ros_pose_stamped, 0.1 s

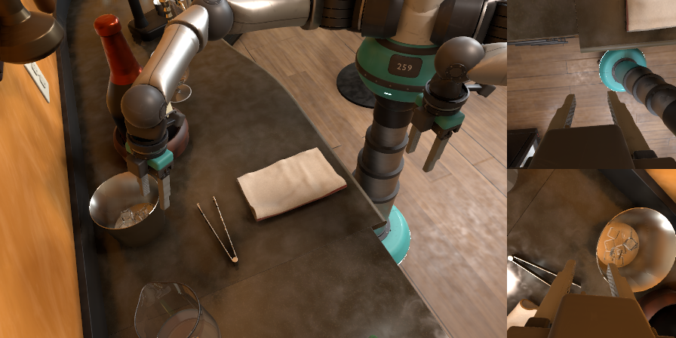R 528 -398 160, 14 -15 -98, -21 -97 12, 44. L 261 76 172, 0 -1 -100, -70 -71 1, 44. Camera 844 13 773, -56 -31 -77, -39 92 -8
right_pose: {position: {x: 0.5281, y: -0.3979, z: 0.1596}, orientation: {x: 0.990, y: -0.100, z: 0.077, w: 0.068}}
right_gripper: {position: 0.0442}
left_pose: {position: {x: 0.2608, y: 0.0757, z: 0.1718}, orientation: {x: 0.925, y: -0.380, z: 0.003, w: 0.006}}
left_gripper: {position: 0.0443}

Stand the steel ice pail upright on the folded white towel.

right_pose: {position: {x: 0.5399, y: -0.4046, z: 0.1578}, orientation: {x: 0.990, y: -0.084, z: 0.084, w: 0.077}}
left_pose: {position: {x: 0.2684, y: 0.1061, z: 0.1817}, orientation: {x: 0.925, y: -0.380, z: 0.002, w: 0.003}}
